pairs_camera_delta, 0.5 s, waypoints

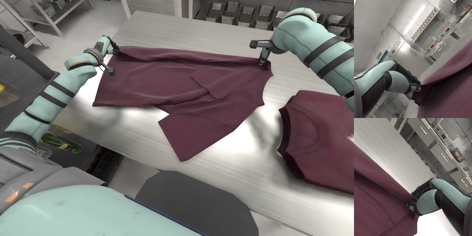R 327 -214 562, 5 51 86, 37 -81 45, 0, tips 13 37 102, 17 49 105, 5 48 105. L -260 -296 618, 19 -24 95, -10 96 26, 0, tips 12 -33 106, 18 -43 106, 3 -39 106. Base. Head 22 52. Camera 455, -8 -45 -89

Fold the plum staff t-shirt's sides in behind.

R: position x=+0 y=+0 z=+0 thumb thumb_x=+4 thumb_y=+26 thumb_z=-16 index index_x=+0 index_y=-22 index_z=-11 middle middle_x=-1 middle_y=-11 middle_z=-6 | L: position x=-2 y=+1 z=-6 rotation rx=-0.8 ry=-0.3 rz=+0.2 grip=+1 thumb thumb_x=+5 thumb_y=-39 thumb_z=-23 index index_x=-3 index_y=+26 index_z=-15 middle middle_x=+2 middle_y=+13 middle_z=-9 | base forward=+0 left=+0 turn_left=+0.0
